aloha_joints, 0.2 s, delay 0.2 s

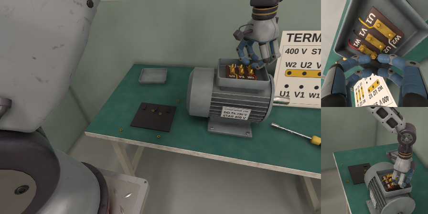R joints 32 42 87 -8 47 -64, 797 -368 230, 1 -12 -99, 80 60 -6, 13, tips 18 -15 130, 18 15 131, -18 15 131, -18 -14 130. Torso joints 455. Base. Camera 226 -214 535, 70 23 -68, 25 -96 -7
[0.564, 0.729, 1.520, -0.134, 0.818, -1.124, 0.10, 0.018, -0.015, 0.130, 0.018, 0.015, 0.131, -0.018, 0.015, 0.131, -0.018, -0.014, 0.130, 0.455, 0.000, 0.000, 0.000]

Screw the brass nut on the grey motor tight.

[0.649, 0.739, 1.506, 0.223, 0.850, -2.066, 0.10, 0.018, -0.015, 0.130, 0.018, 0.015, 0.131, -0.018, 0.014, 0.130, -0.018, -0.014, 0.131, 0.455, 0.000, 0.000, 0.000]
